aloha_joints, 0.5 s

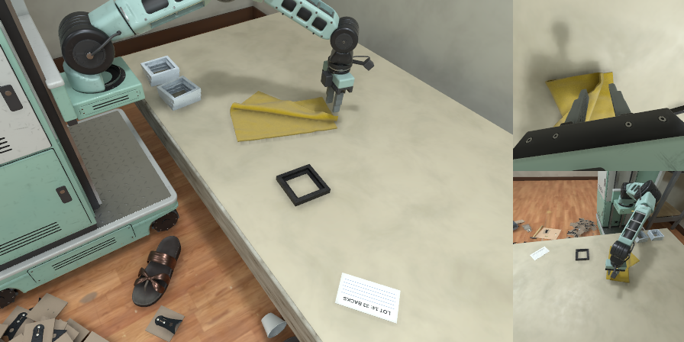R joints 8 69 -38 60 -140 -63 -30, 819 -401 75, 0 1 -100, -26 -96 -1, 38. Torso joints 224. Camera 101 -1101 781, 37 59 -72, 85 -53 0
[0.148, 1.200, -0.655, 1.050, -2.442, -1.095, -0.522, 0.35, 0.224]

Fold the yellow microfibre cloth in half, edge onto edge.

[0.039, 1.137, -0.686, 1.241, -2.394, -1.021, -0.385, 0.35, 0.224]
